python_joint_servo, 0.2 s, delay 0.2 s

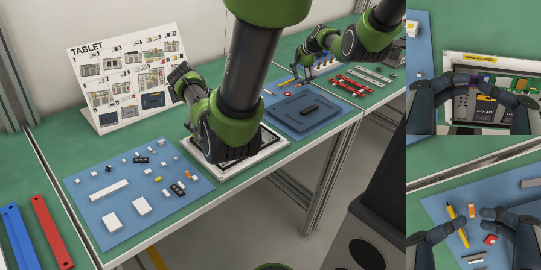R joints 39 21 55 25 -43 140, 537 -545 25, -1 0 -100, -98 20 1, 20, tips 0 -19 130, 12 18 131, -12 18 131. L joints -20 8 77 39 -73 103, 484 5 44, 0 0 -100, 2 -100 0, 12, tips 0 15 129, 12 -14 130, -12 -14 131. Torso joints 814. Base. Camera -180 516 722, 61 -47 -64, -60 -80 2
right.servo_j([0.674, 0.371, 0.966, 0.435, -0.749, 2.441])
right.gripper.move(0.020)
right.move_thumb(0.000, -0.019, 0.130)
right.move_index(0.012, 0.018, 0.131)
right.move_middle(-0.012, 0.018, 0.131)
left.servo_j([-0.346, 0.134, 1.351, 0.677, -1.269, 1.805])
left.gripper.move(0.012)
left.move_thumb(0.000, 0.015, 0.129)
left.move_index(0.012, -0.014, 0.130)
left.move_middle(-0.012, -0.014, 0.131)
torso.move(0.814)
base.move(0.000, 0.000, 0.000)

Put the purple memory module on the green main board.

right.servo_j([0.674, 0.370, 0.968, 0.436, -0.750, 2.441])
right.move_index(0.012, 0.018, 0.130)
right.move_middle(-0.012, 0.017, 0.131)
left.servo_j([-0.569, 0.255, 1.188, 0.646, -1.107, 1.951])
left.gripper.move(0.000)
left.move_thumb(0.000, 0.012, 0.128)
left.move_index(0.012, -0.012, 0.130)
left.move_middle(-0.012, -0.012, 0.130)
